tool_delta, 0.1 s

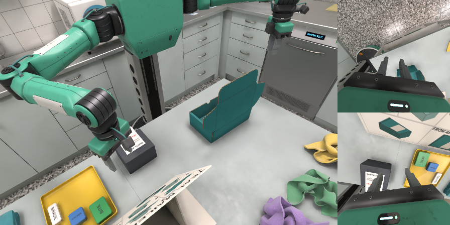R -195 485 330, 0 100 0, -51 0 -86, 65. L 401 404 769, 0 100 0, 6 0 -100, 32. Camera 625, -7 68 73, 100 10 0

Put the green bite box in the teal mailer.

R495550509499500516500 L500500500
